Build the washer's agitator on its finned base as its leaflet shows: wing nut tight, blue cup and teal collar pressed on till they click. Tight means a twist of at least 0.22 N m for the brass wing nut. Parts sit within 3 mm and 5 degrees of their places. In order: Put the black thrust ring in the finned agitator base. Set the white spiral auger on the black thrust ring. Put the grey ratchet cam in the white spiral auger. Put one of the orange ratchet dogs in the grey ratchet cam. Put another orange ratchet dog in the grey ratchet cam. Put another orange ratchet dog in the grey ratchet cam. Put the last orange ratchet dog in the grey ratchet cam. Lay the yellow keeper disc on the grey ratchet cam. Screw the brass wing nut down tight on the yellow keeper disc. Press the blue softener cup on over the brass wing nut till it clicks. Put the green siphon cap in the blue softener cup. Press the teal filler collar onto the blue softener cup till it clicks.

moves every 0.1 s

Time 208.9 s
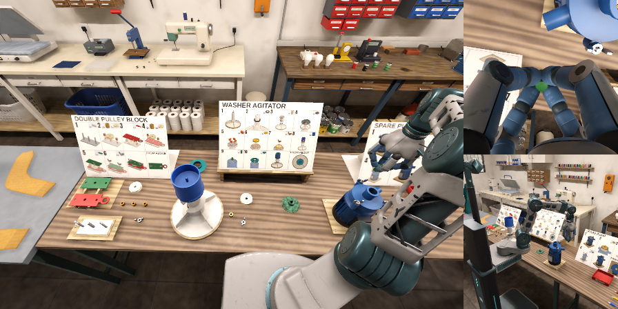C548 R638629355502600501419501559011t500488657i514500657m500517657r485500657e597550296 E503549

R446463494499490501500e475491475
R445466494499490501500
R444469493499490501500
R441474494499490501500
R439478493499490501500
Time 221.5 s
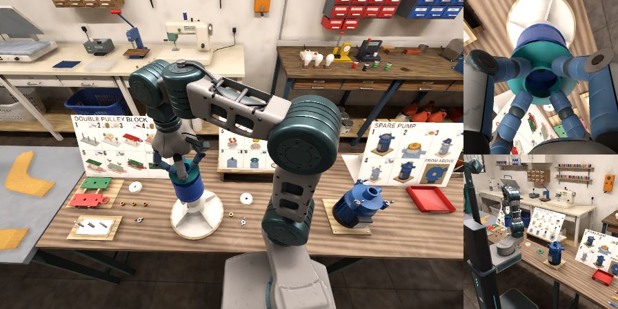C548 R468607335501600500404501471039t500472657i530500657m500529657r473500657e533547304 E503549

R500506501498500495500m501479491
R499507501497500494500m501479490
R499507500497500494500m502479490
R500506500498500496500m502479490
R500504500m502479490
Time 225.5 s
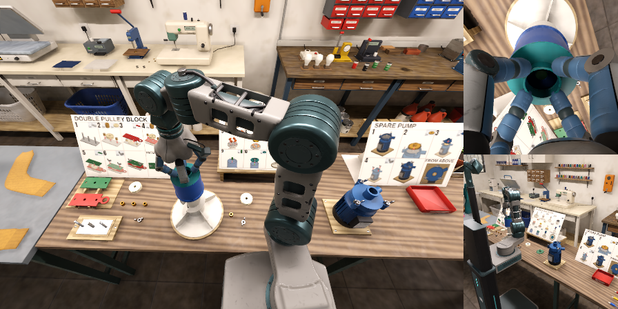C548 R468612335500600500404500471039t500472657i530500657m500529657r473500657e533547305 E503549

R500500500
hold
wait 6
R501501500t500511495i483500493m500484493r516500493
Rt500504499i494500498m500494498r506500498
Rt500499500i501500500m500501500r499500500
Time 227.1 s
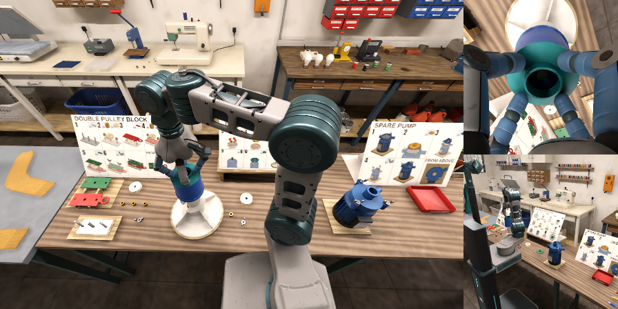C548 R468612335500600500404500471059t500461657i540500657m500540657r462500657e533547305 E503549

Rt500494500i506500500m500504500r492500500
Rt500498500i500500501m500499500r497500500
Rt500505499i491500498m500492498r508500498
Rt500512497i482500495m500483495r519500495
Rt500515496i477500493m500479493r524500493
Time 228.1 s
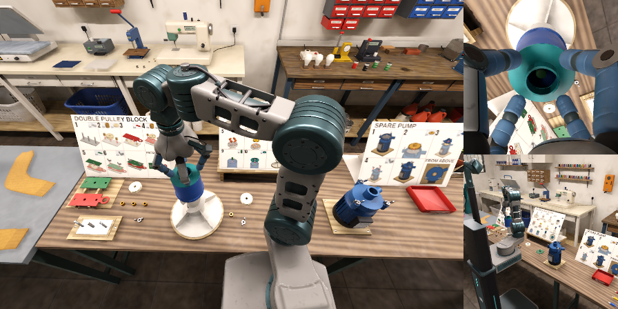C548 R470607333500600500404500471070t500456658i544500658m500544658r456500658e535546304 E503549

R523475476t500491500r490500500
R529478471t500493499i508500499m500507499r492500499
R530480471500500499500t500494499i505500499m500506499r494500499
R528482474500500499500t500496500m500504500r496500500e529501494
R524485477t500498500i502500500m500502500
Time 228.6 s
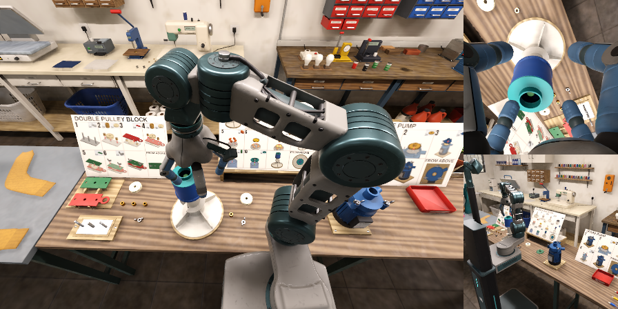C548 R484596319500600501404500471090t500446657i554500657m500554657r446500657e550546298 E503549

R520488481
R514491485
R508494491
hold
hold
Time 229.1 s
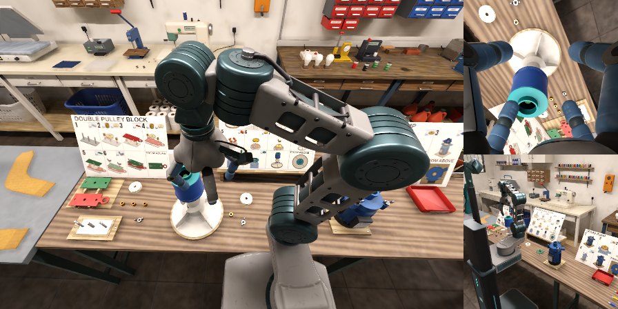C548 R489593314500600501404500471090t500446657i554500658m500554657r445500657e557547297 E503549

hold
R500500499
hold
hold
hold
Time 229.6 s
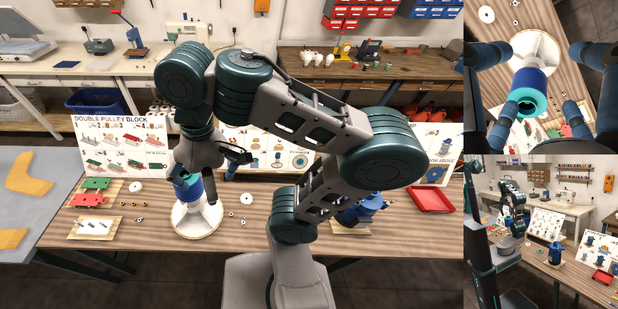C548 R489593314500600500404500471090t500446657i554500658m500554657r445500657e557547297 E503549

hold
hold
hold
hold
hold
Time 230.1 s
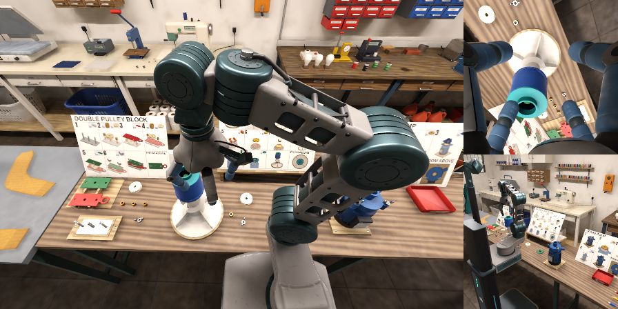C548 R489593314500600500404500471090t500446657i554500658m500554657r445500657e557547297 E503549

done
